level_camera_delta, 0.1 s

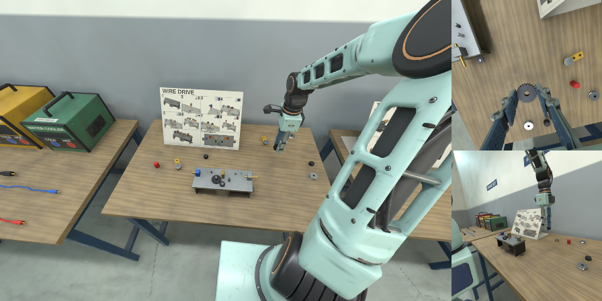R 230 529 479, 1 100 1, 9 -1 100, 40. Base. Camera 692, 0 76 65, 100 0 0

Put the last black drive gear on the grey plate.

R449496470499500501491 B500500500
